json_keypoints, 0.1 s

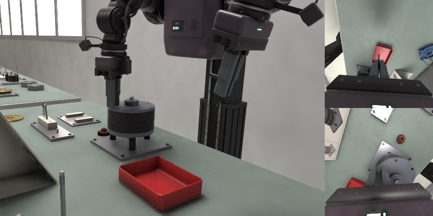R 463 75 136, 0 0 -100, -84 -54 0, 16. L 460 428 222, 4 -26 -97, 99 14 0, 5. Base. Camera 855 725 293, -64 -74 -22, -76 65 4
{"right": {"points": [462.3, 75.9, 255.6, 477.9, 85.1, 135.6, 447.6, 65.7, 135.6]}, "left": {"points": [455.3, 458.8, 338.2, 471.8, 429.7, 222.3, 447.4, 426.1, 222.3]}, "base": [0.0, 0.0, 0.000]}

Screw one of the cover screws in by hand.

{"right": {"points": [461.7, 76.8, 254.9, 475.1, 84.5, 134.9, 449.0, 67.8, 134.9]}, "left": {"points": [455.3, 458.8, 338.2, 469.5, 429.4, 222.3, 449.7, 426.6, 222.4]}}
